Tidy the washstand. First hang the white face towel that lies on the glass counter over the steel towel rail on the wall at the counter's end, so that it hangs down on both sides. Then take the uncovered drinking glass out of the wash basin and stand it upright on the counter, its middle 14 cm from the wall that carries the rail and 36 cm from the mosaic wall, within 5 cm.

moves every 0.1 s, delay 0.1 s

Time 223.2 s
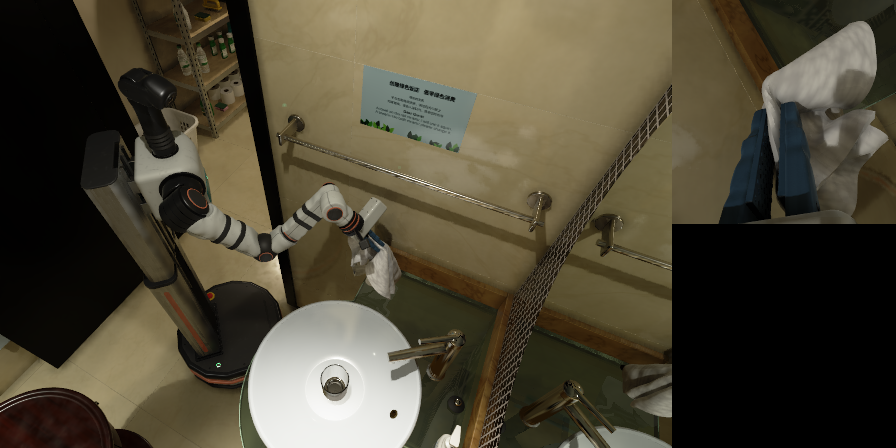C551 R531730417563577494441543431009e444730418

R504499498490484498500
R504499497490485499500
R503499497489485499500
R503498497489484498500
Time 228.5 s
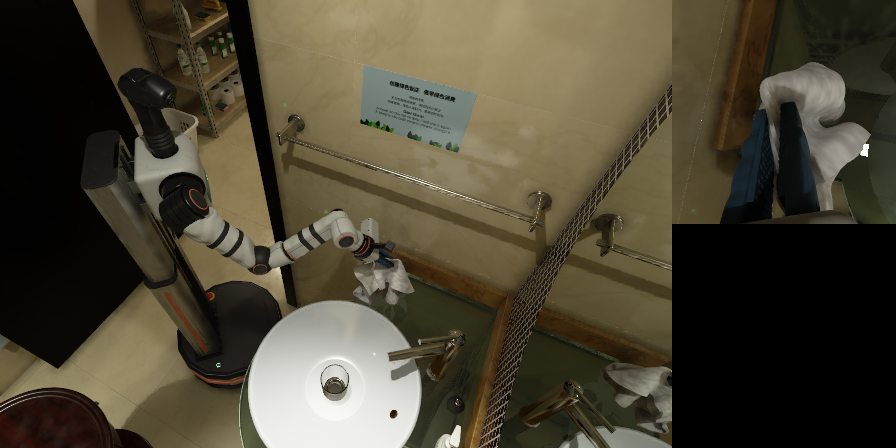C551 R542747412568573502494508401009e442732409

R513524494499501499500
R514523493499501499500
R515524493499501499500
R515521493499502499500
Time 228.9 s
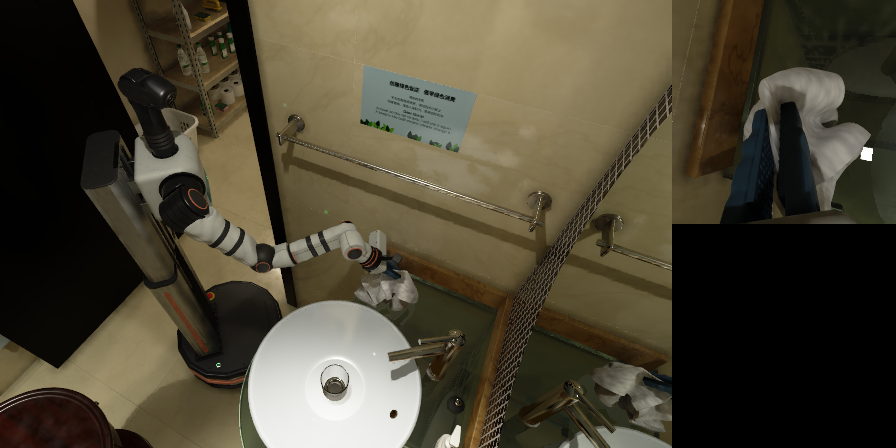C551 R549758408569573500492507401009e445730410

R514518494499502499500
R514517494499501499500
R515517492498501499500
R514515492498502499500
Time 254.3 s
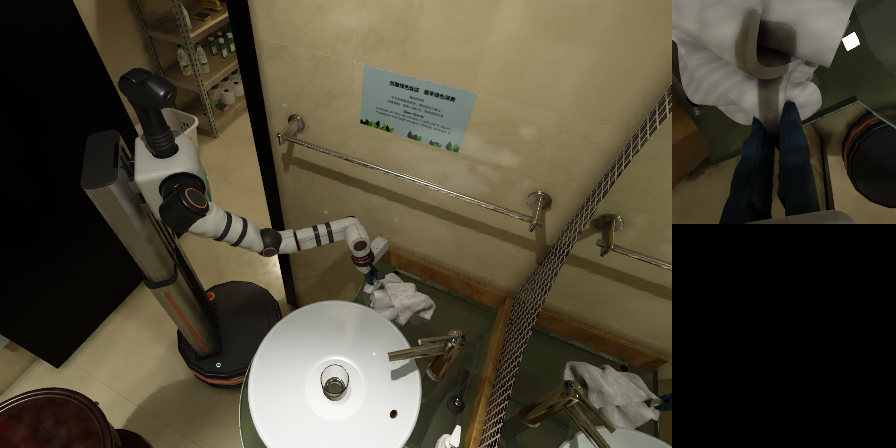C551 R529776417527596490437510423009e447727420

R506472497506497498500
R506466496508497497500
R507461494510496496500
R507459493511495496500
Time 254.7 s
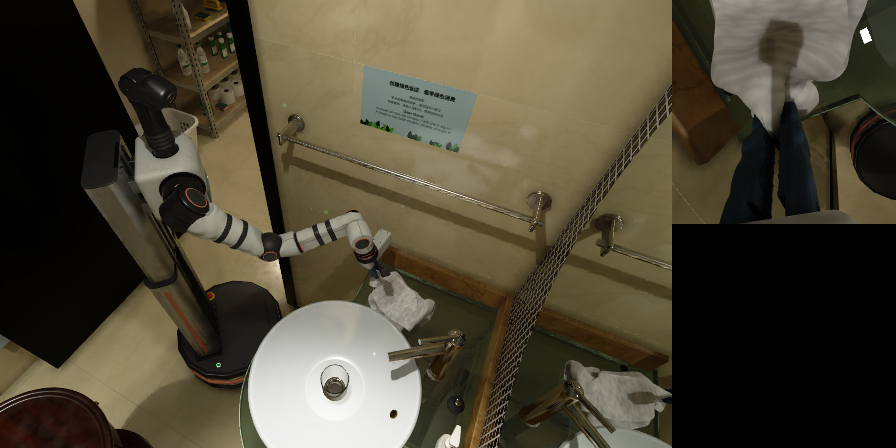C551 R532762415531595503441522422009e449726414

R507458492511495496500
R507459491511495496500
R507459491511495496500
R507458491512495495500
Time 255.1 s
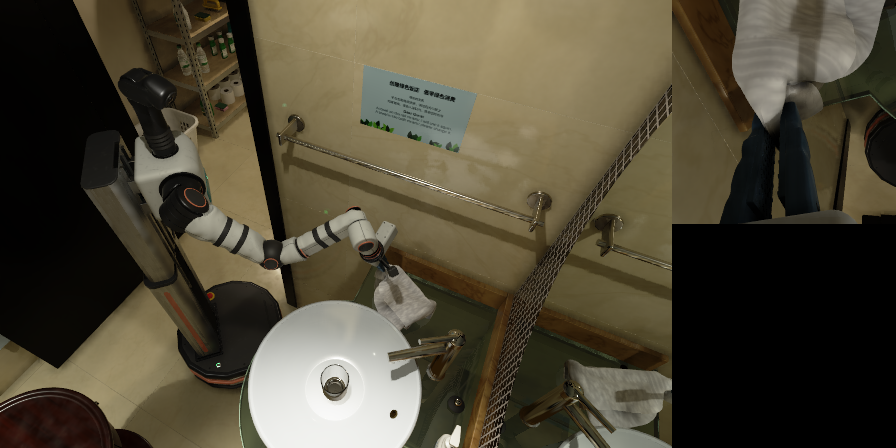C551 R536744411536591520449537422009e453720404

R507457491512495495500
R505456491511496494500
R504456492511498494500
R502455493511499493500
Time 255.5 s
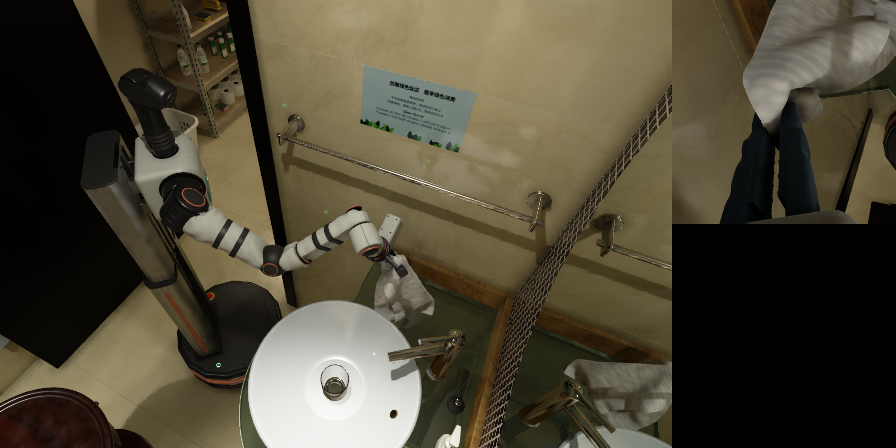C551 R539725407541583537457554427009e456712394

R501455494511500493500
R501455496510500493500
R502455498510500492500
R502455498510501492500
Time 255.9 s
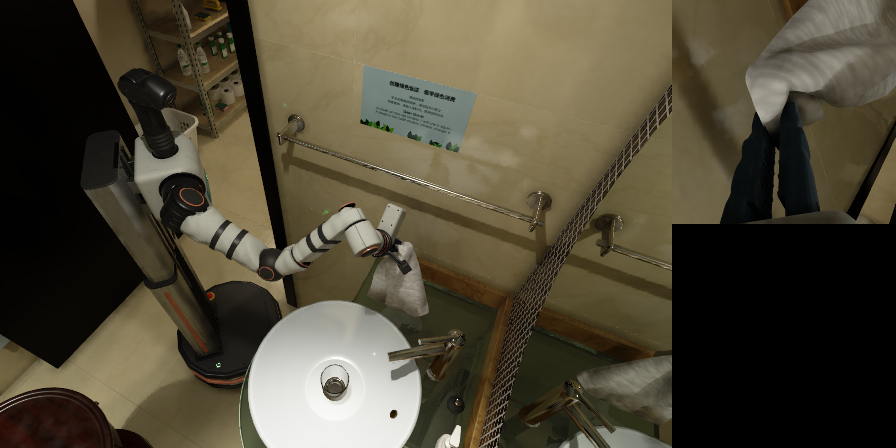C551 R540706404550572548463568437009e456705386

R502454497511501493500
R503454497511501493500
R503455497510501492500
R502463497508501493500
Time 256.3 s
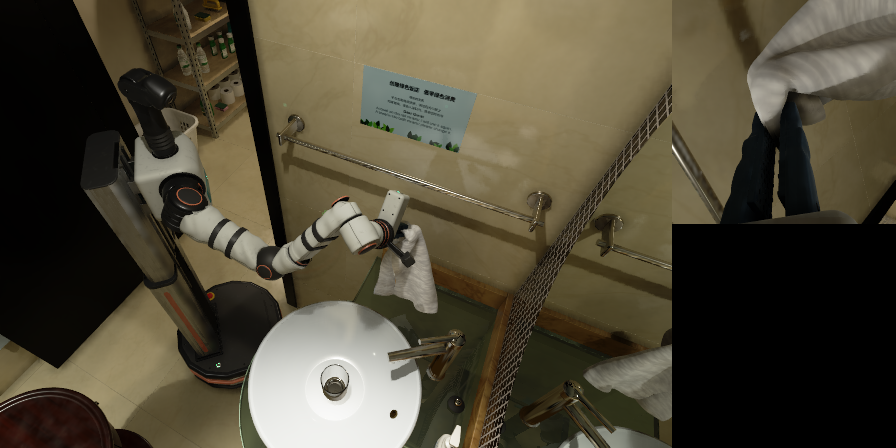C551 R541686403557558558470580448009e458697384

R500473498506500495500
R499485499
R499494500
hold
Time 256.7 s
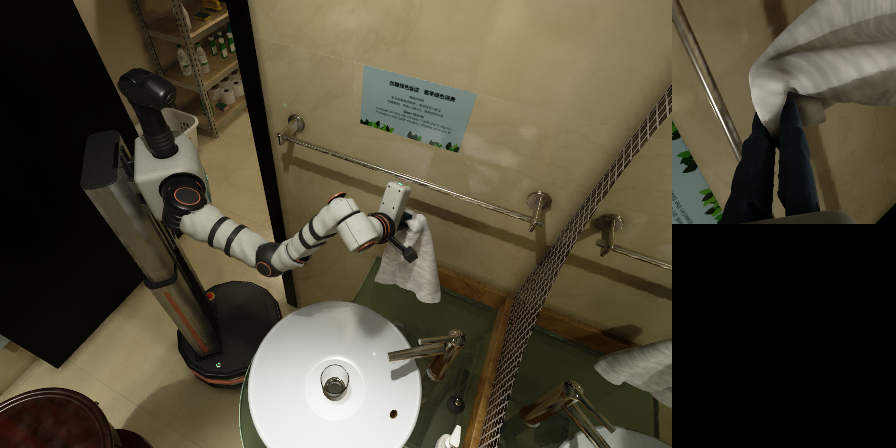C551 R542679402559553560473584452009e458693383

hold
hold
hold
hold
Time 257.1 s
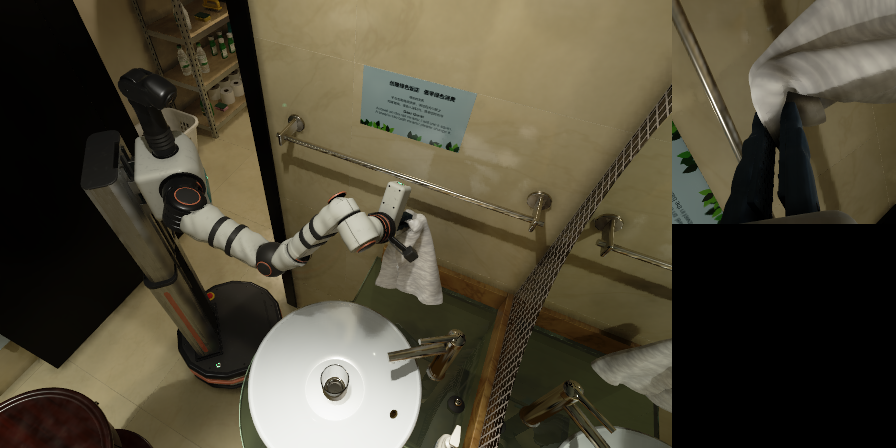C551 R542679402559553560473584452009e458693383

hold
hold
hold
hold
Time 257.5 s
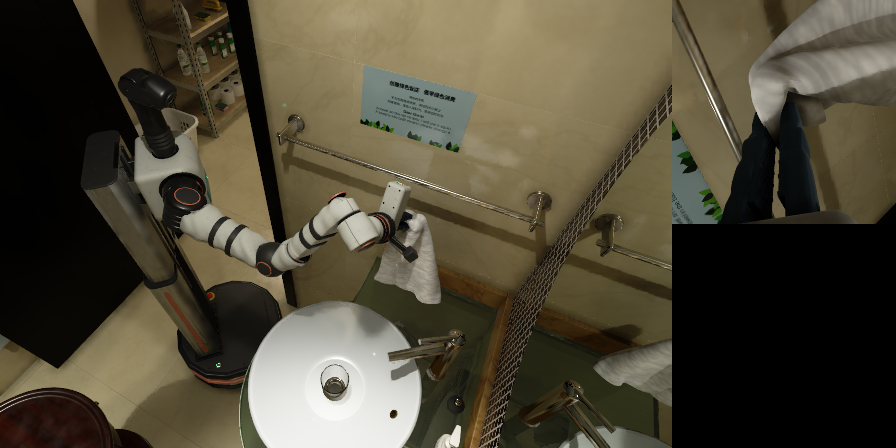C551 R542679402559553560473584452009e458693383

hold
hold
hold
hold
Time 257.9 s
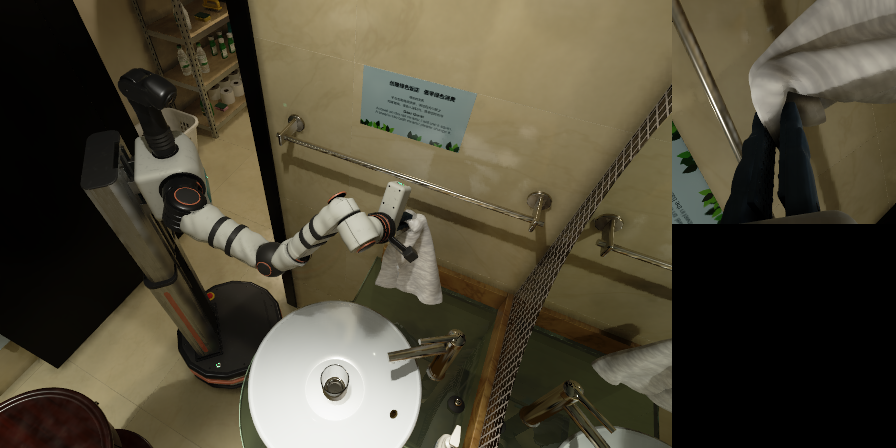C551 R542679402559553560473584452009e458693383

hold
hold
hold
hold
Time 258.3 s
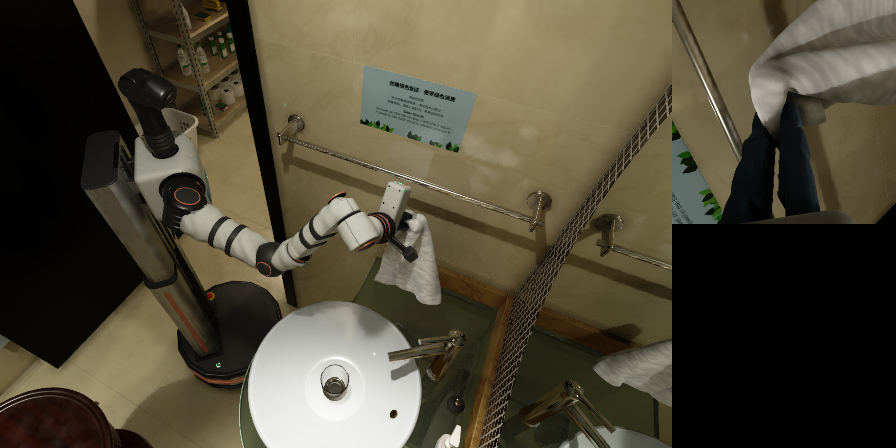C551 R542679402559553560473584452009e458693383

hold
hold
hold
hold
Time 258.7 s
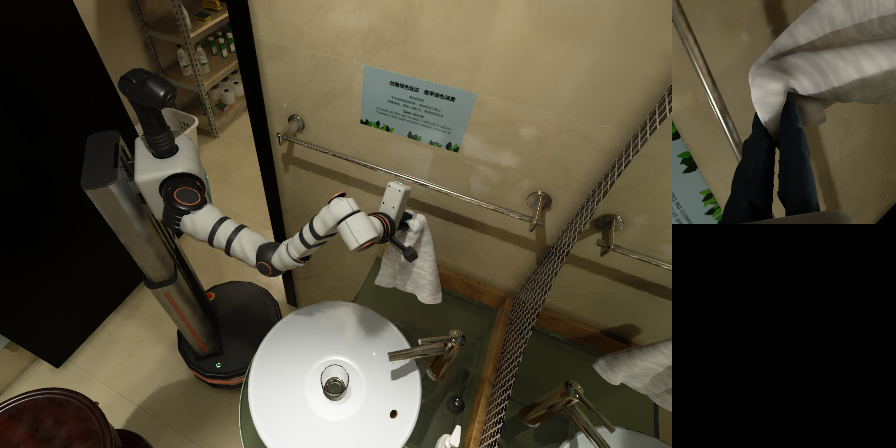C551 R542679402559553560473584452009e458693383

hold
hold
hold
hold
